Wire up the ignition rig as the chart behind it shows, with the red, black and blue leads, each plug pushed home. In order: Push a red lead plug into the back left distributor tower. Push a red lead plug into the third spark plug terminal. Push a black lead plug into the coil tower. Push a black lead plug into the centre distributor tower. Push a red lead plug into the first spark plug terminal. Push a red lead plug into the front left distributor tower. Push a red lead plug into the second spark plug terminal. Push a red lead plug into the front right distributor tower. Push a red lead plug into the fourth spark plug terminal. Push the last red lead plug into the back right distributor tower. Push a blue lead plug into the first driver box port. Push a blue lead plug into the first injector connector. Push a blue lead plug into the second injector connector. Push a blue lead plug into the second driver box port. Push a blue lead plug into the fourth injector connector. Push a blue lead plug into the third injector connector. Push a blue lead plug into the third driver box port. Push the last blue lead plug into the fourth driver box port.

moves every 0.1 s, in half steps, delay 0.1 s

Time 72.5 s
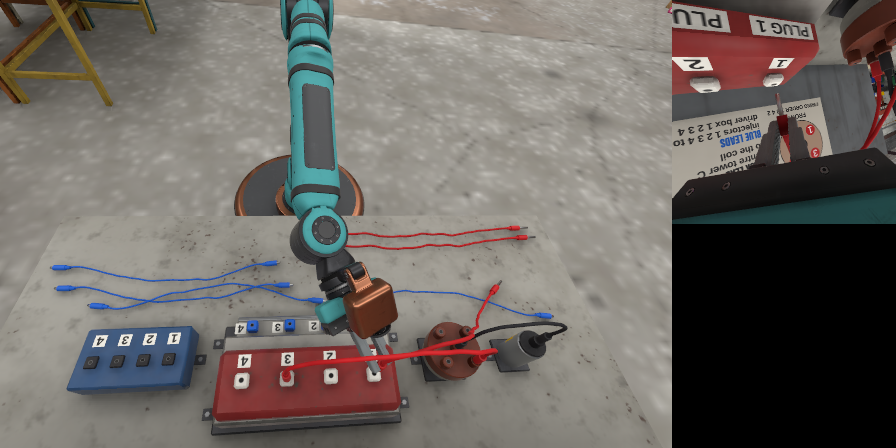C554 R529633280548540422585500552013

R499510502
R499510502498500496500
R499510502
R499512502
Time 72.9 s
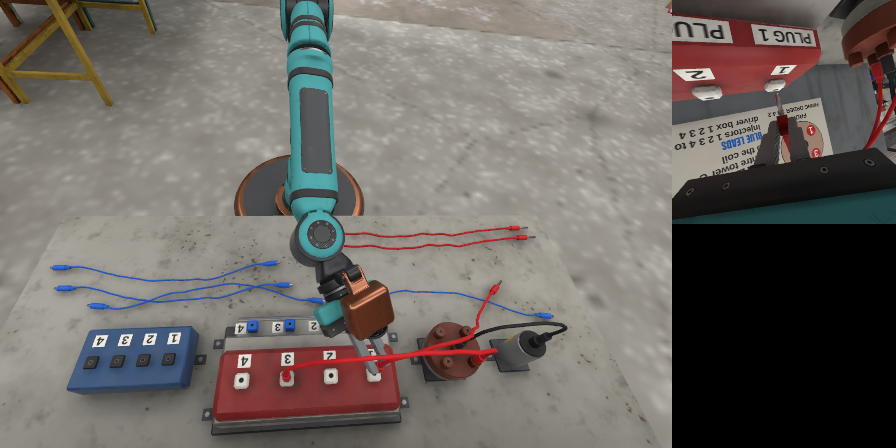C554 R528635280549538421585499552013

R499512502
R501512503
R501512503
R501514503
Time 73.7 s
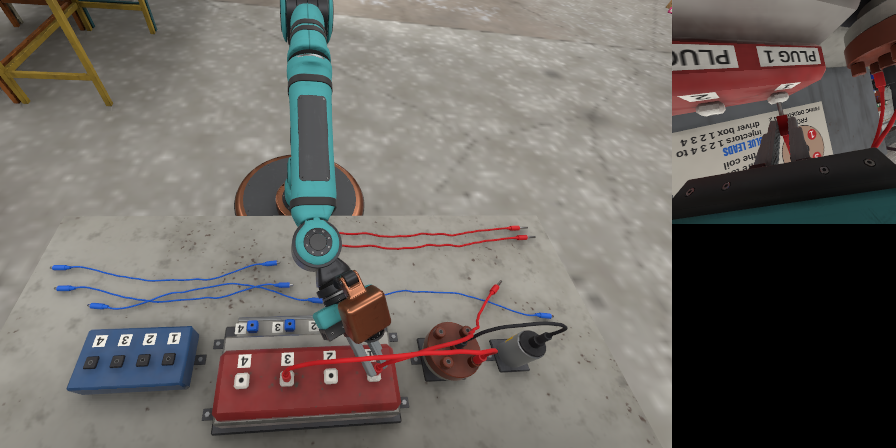C554 R528640280549537421585499552013

R501516503
R501516503
R501518503
R501522503
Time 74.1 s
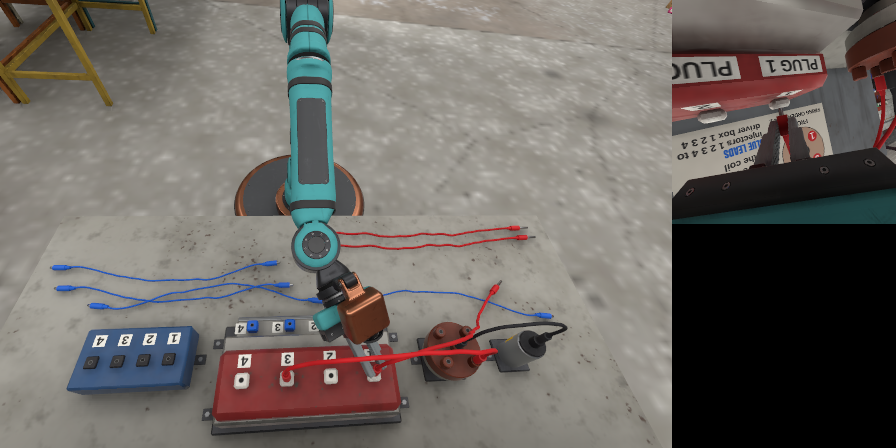C554 R528642280549536421585500552013

R501522503
R501522503
R501522503
R501518503
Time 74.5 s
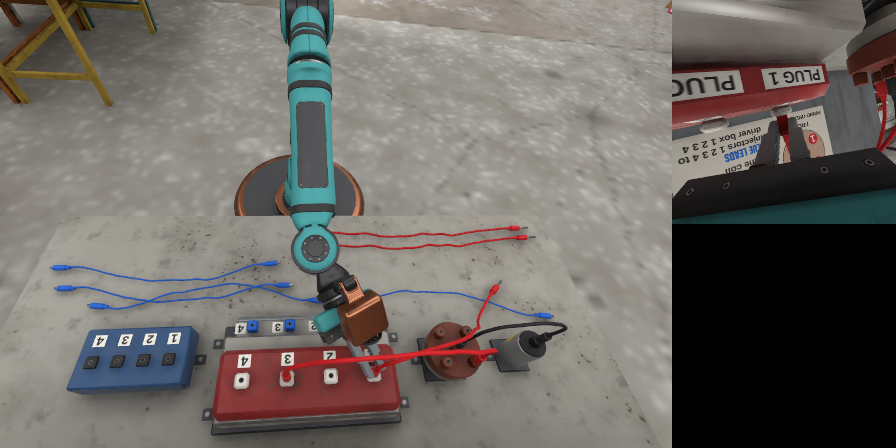C554 R528644280549536421585499552013

R501498503500500500500
R501498503503500502500
hold
hold
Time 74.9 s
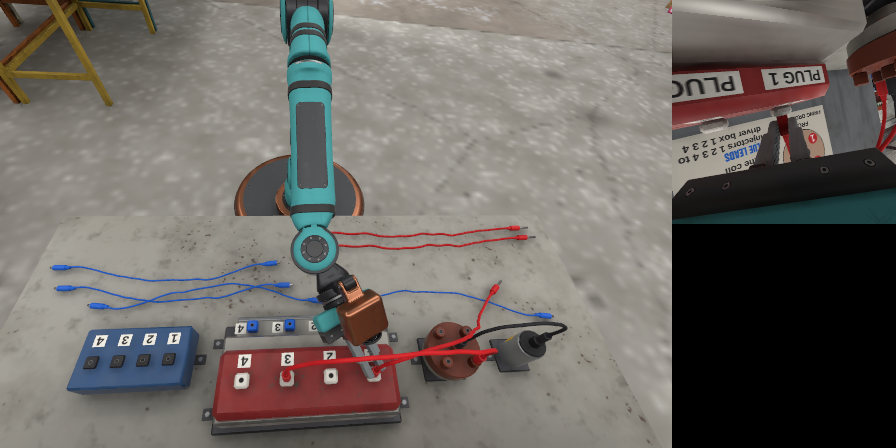C554 R528644280549536421585500552013

hold
hold
R500500504502500501500
hold
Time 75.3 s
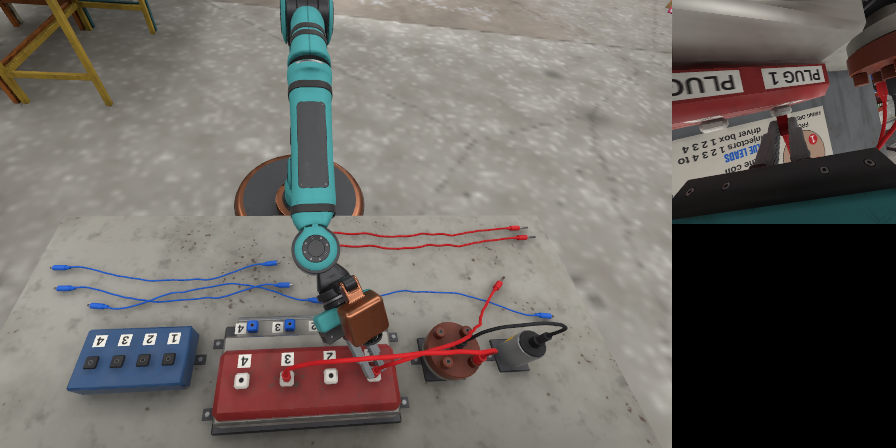C554 R528644280549537421585500552013

hold
R501502503
hold
hold
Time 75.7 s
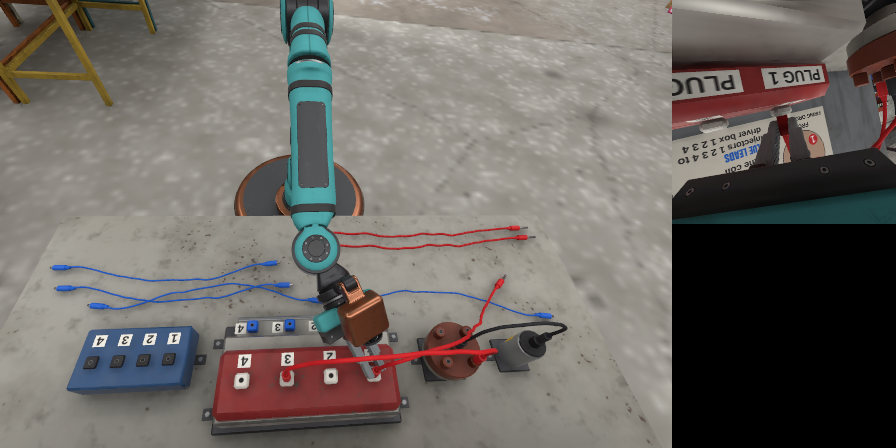C554 R528644280549537421585500552013

hold
R501498503500500500500
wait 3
R501496503
hold
hold
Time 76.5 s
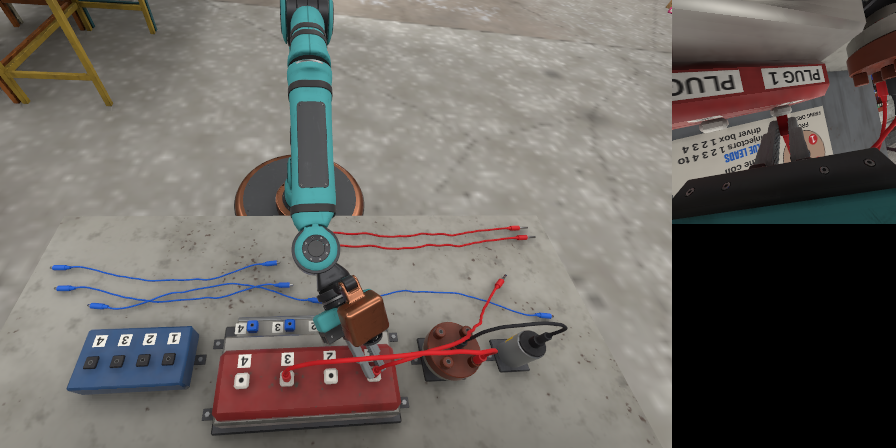C554 R528644280549537421585500552013

hold
R501496503500500500514
R501496503500500500511
hold
hold
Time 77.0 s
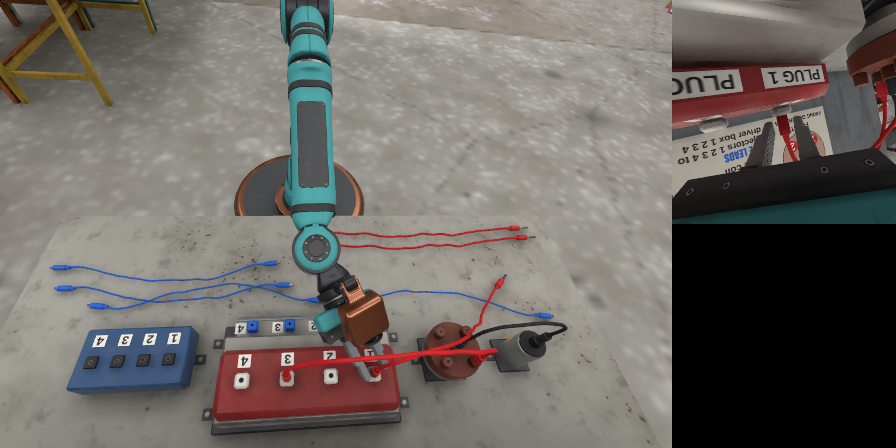C554 R528644280549537421585500552026

hold
R493494515
R483488532
R467478557
R455466578
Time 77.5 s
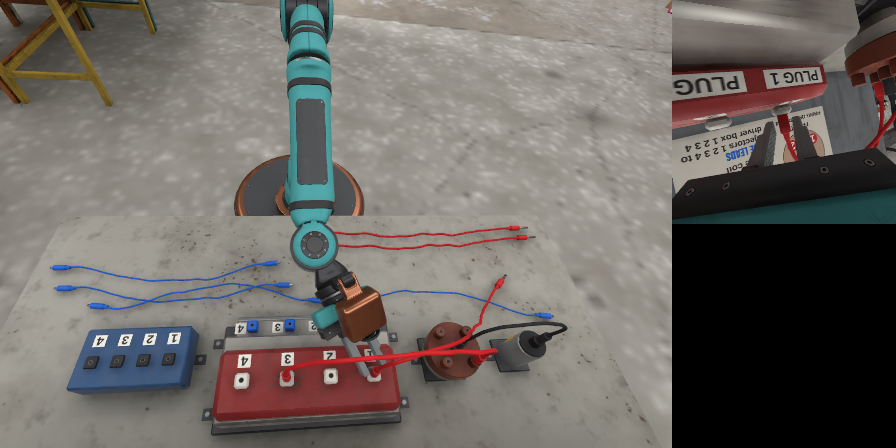C554 R527643282549537421585500552024

R440454599
R430444614502500501500
R442442629509500505500
R467448637517500510500
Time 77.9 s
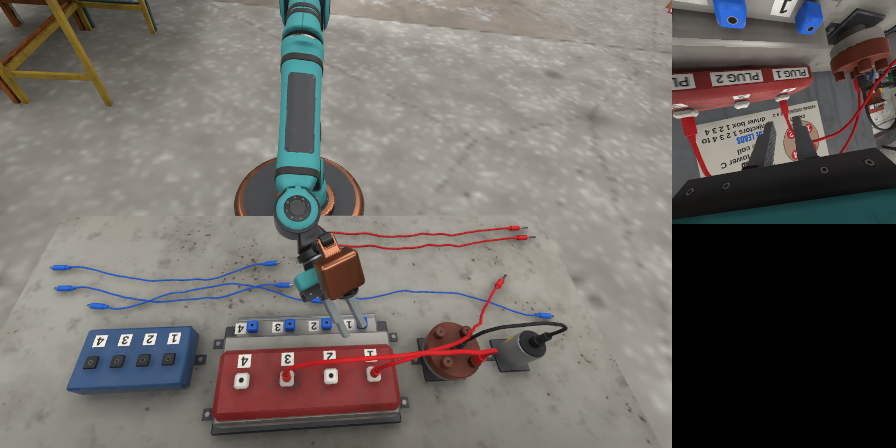C554 R517636298549537421585500552024

R504466620527498517500
R531480592536498522500
R544492565541500525500
R556498554547500530500
